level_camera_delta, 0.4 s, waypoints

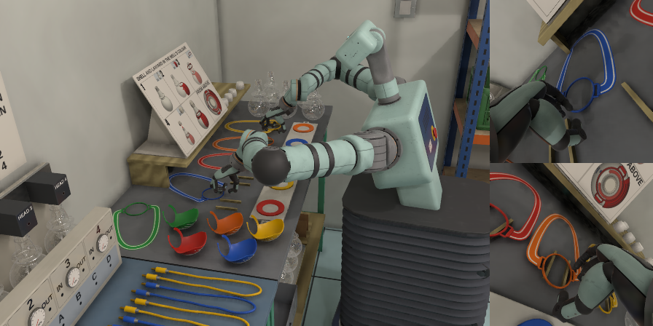R 72 746 1648, 0 100 0, -87 0 49, 27, tips 13 12 91, 13 67 91, 5 37 62. L -97 783 1282, 1 100 0, 100 -1 -3, 9, tips 15 -24 91, 14 -55 92, 5 -36 62. Base. Camera 1596, -2 47 88, 100 5 0

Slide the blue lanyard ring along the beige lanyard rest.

R500500500500500500501t500500500i500499500m501500500 L491506510500493500501t500500500i500500500m500500500 B500500500
